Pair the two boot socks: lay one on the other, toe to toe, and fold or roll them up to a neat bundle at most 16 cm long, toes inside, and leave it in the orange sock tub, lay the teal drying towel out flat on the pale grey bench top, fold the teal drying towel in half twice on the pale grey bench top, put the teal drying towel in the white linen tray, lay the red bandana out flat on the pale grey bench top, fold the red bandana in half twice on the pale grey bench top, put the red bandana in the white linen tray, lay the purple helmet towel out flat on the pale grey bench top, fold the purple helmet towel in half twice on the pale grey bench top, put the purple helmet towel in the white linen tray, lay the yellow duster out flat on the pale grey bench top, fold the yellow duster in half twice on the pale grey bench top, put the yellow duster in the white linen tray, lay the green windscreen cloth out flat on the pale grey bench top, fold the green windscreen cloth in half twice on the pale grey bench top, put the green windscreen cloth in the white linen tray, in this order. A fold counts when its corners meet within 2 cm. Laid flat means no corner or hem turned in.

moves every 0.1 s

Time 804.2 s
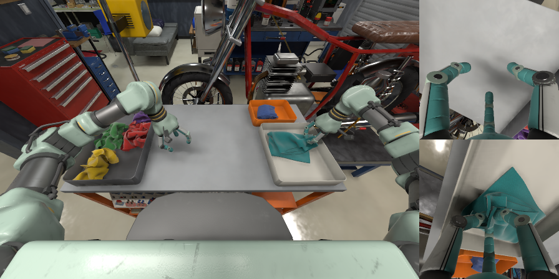C552 R620636354485599499401485500009t500492645i512508645m487507647e625575283 L464621341526597501438517424075t500545647i539477647m461478647e390581304 E500552

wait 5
R498497498
hold
hold
hold
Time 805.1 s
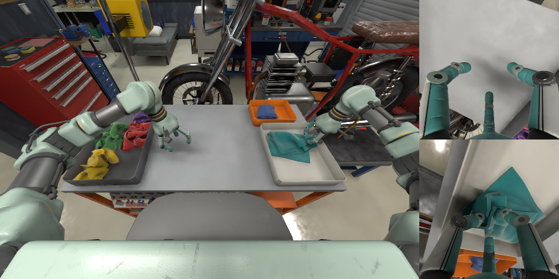C552 R620635354485599499401485500009t500492645i512508645m487507647e625575283 L464621341526597501438517424075t500545647i539477647m461478647e390581304 E500552

R495491498500500498500 L496498498500501499500
R492482497500500496500 L492497497501503499500
R486470496501500493500 L487495495502504498500
R483461495500500491500 L484494494502506498500
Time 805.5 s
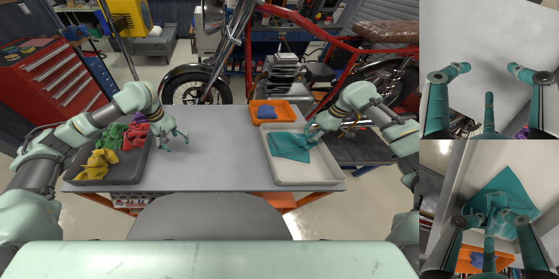C552 R617630353490599500401490500009t500492645i512508645m487507646e626573283 L461620340527596501436519426075t500545647i539477647m461478647e388581303 E500552

R480456495500500490500 L483494494503507498500
R479454495500500489500 L484494495502507498500
R479454496500500488500 L486495496502506498500
R479454496500500487500i476485483 L487495496502505498500
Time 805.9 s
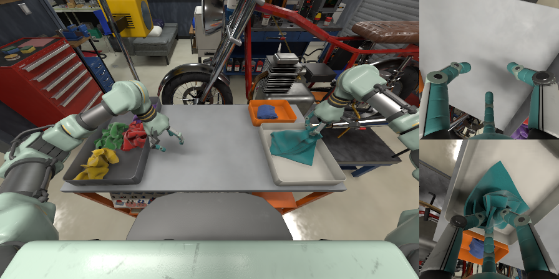C552 R611616352503600500400503500009t500491646i512508645m487507646e627566284 L457618339529596501431522431075t500545647i539477647m461478647e384580299 E500552

R479454497500500487500 L488496495502505498500
R479454496500500486500 L488496495502505498500
R478454496500500486500 L489496495502505498500
R478454496500500485500 L489496496502504498500
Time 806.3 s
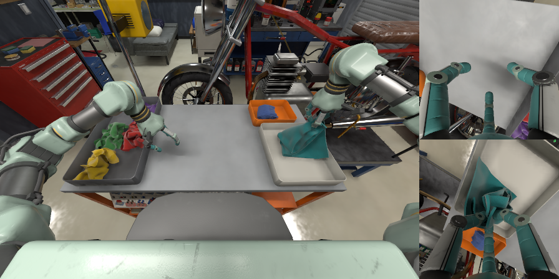C552 R605601352518598500402518500009t500491646i512508645m487507646e625557288 L453618338531595502428525436075t500545647i539477647m461478647e381580296 E500552

R477455497500500485500 L489496496502504498500
R475457498500500485500e480456522 L489496496501504499500
R473458497500500485500e477449521 L488496496501505499500e495503493
R471459497500500485500e472442520 L488496496502505499500
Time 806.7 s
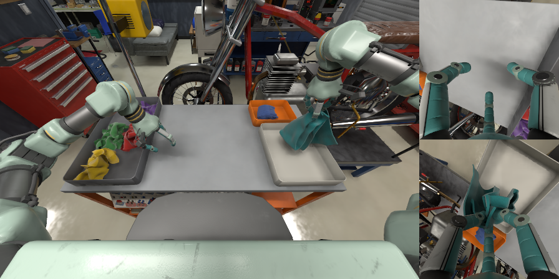C552 R598588351534594500406534499009t500491646i512508645m487506646e620544294 L450617337533594502425527440075t500545647i539477647m461478647e378581293 E500552

R469460495500500485500e467439518 L488497495502505498500
R468461495500501485500e461438517 L488496495502505498500
R465466495500501484500e454439517 L487495495502505498500
R461473495500500484500e448447519 L487495495502506498500
